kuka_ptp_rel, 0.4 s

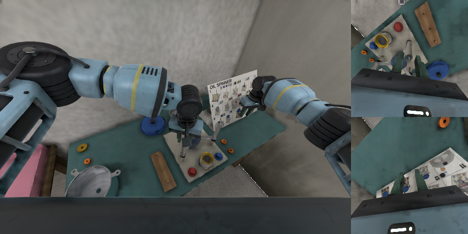R joints 93 35 -82 42 82 -81 0, 625 -410 130, 0 -1 -100, -12 99 -1, 29. L joints 119 6 -108 99 99 -72 73, 398 -36 215, 1 0 -100, 30 95 0, 29. Torso joints 474. Base. Camera 146 0 633, 67 0 -74, 0 -100 0

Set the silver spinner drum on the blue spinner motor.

R: PTP_REL {A1 -0.03, A2 -0.09, A3 -0.02, A4 -0.15, A5 0.00, A6 0.02, A7 -0.06}
L: PTP_REL {A1 6.10, A2 10.11, A3 3.03, A4 9.24, A5 4.59, A6 -3.58, A7 -6.21}
L: GRIP(26.3)
